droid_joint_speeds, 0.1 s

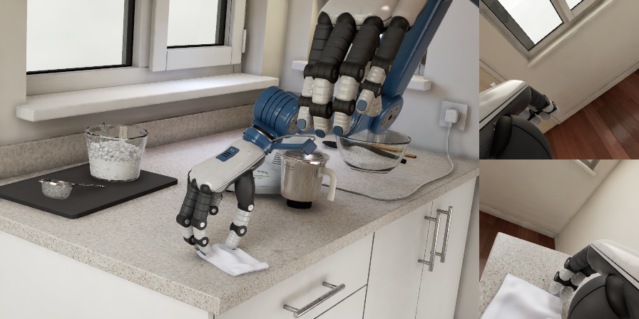R joints -14 23 7 112 5 -64 31, 562 -471 30, 2 -1 -100, 91 -42 2, 40, tips 22 36 177, 34 97 178, 9 97 178, -14 58 93, -30 55 84. L joints 53 -3 -42 85 9 -98 43, 827 -107 373, 0 0 -100, -100 0 0, 136, tips 21 15 175, 30 -148 177, 6 -149 178, -18 -150 173, -40 -147 146. Torso joints 671. Camera 1674 309 532, -81 -54 -24, -57 82 8

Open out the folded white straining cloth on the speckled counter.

[0.00, 0.00, 0.00, 0.00, 0.00, 0.00, 0.00, 0.71, 0.000, 0.000, 0.000, 0.000, 0.000, 0.000, 0.000, 0.000, 0.000, 0.000, 0.000, 0.000, 0.000, 0.000, 0.000, 0.00, 0.00, 0.00, 0.00, 0.00, 0.00, 0.00, 0.00, 0.000, 0.000, 0.000, 0.000, 0.000, 0.000, 0.000, 0.000, 0.000, 0.000, 0.000, 0.000, 0.000, 0.000, 0.000, 0.000]
